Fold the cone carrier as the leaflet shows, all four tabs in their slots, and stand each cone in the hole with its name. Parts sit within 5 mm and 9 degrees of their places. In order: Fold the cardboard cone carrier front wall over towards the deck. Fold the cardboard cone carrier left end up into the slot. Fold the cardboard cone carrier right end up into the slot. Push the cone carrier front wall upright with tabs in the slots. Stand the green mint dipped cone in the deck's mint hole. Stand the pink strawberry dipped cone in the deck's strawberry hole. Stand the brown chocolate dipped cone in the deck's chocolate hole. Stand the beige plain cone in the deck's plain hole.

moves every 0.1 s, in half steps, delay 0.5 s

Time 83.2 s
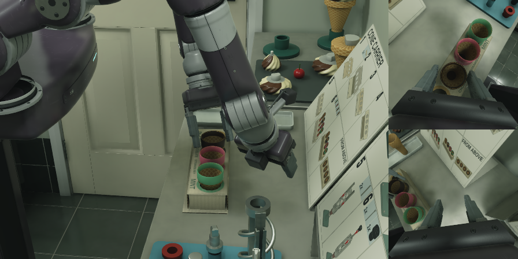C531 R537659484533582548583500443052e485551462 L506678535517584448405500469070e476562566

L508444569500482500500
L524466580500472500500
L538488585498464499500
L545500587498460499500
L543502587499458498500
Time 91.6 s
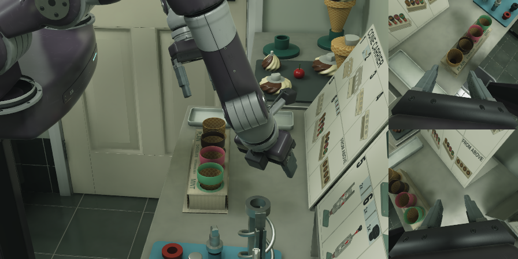C531 R537659484533582548583500444052e485551462 L500659567527582449411501454070e464546588

hold
hold
hold
hold
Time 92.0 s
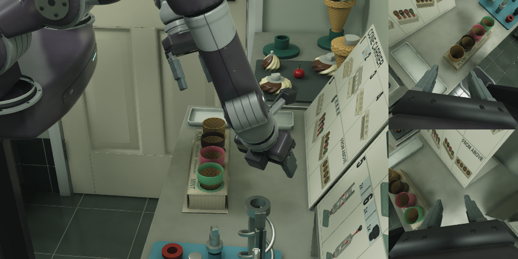C531 R537659484533582548583500443052e485551462 L498657571529582451414500449070e462543589

hold
hold
hold
hold
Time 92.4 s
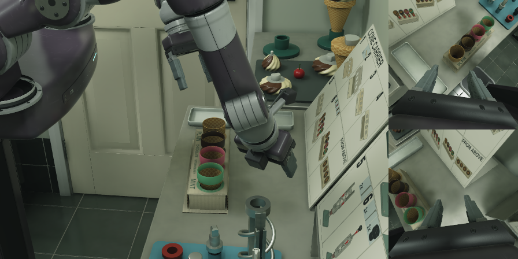C531 R537659484533582548583500444052e485551462 L497657571529582451414500449070e461543589

hold
hold
hold
hold
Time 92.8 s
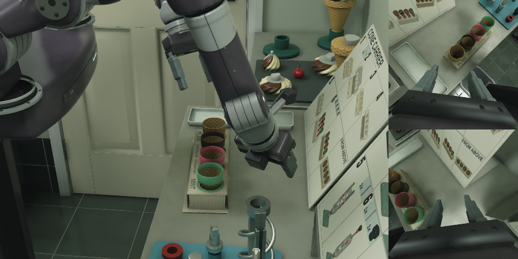C531 R537659484533582548583500443052e485551462 L497657571529582451414500449070e462543589

hold
hold
hold
hold
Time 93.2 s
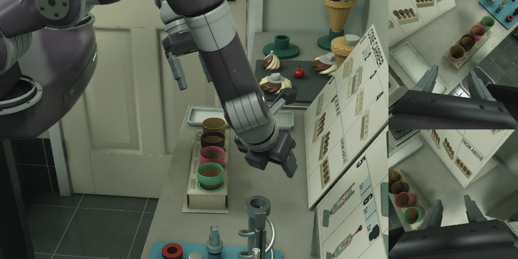C531 R537659484533582548583500443052e485551462 L497657571529582451414500449070e462543589

done
